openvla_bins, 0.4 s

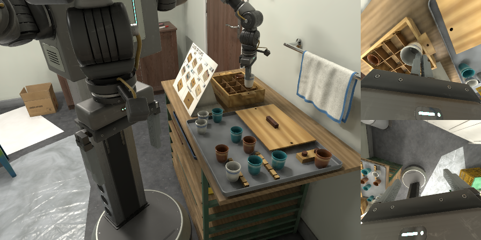R -88 64 450, 7 85 53, -70 42 -58, 110. L 350 -225 1357, 11 79 60, -50 56 -65, 5. Base. Camera 718, -7 -85 -53

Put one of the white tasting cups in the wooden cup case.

128 128 128 128 128 128 255 131 98 174 128 128 128 0 128 128 128
